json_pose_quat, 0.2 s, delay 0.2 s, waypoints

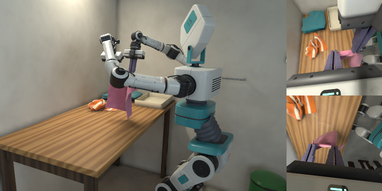R 427 157 1092, -6 28 -96, -98 -21 0, 4. L 512 182 1094, 11 -54 -83, -98 -21 1, 4. Base. Camera -400 1242 1290, 54 -81 -23, -82 -56 4
{"right": {"position": [0.427, 0.157, 1.092], "rotation": [0.092, -0.771, 0.620, 0.112], "gripper": 0.004}, "left": {"position": [0.512, 0.182, 1.094], "rotation": [0.183, 0.746, -0.601, 0.222], "gripper": 0.004}, "base": [0.000, 0.000, 0.000]}

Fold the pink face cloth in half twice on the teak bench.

{"right": {"position": [0.425, 0.150, 1.072], "rotation": [0.091, -0.771, 0.621, 0.110], "gripper": 0.005}, "left": {"position": [0.518, 0.174, 1.074], "rotation": [0.181, 0.748, -0.600, 0.219], "gripper": 0.001}, "base": [0.001, 0.000, 0.000]}
